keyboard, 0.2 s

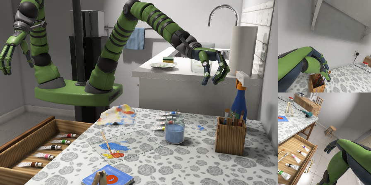R -484 199 1004, 0 100 0, -27 0 -96, 118, tips 15 -28 141, 23 110 144, 6 110 144. L 229 192 787, -11 66 -74, -88 28 38, 17, tips 15 -25 147, 23 -57 144, 6 -58 144. Camera 423, 0 29 96, 100 0 0

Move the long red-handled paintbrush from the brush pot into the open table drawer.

L> d14 f3 s23 k3 q7 j3
